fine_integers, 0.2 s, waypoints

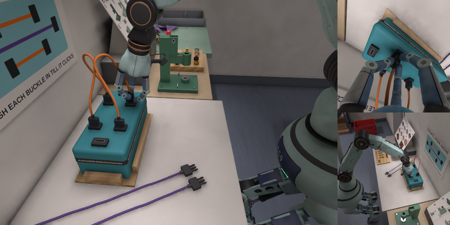R 536 -70 156, 27 -4 -96, -8 99 -6, 14, tips 0 -7 146, 20 12 147, -3 15 140. Base. Camera 374 465 499, 6 -79 -61, -100 -7 0
53613,-7037,15603,-1249,28660,-766,1443,0,-673,14600,2048,1198,14743,-283,1492,14007,0,0,0

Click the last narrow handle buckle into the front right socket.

53613,-7037,14403,-1269,29101,-697,0,0,-28,14256,1735,971,14422,272,-233,13292,-69,-2,4
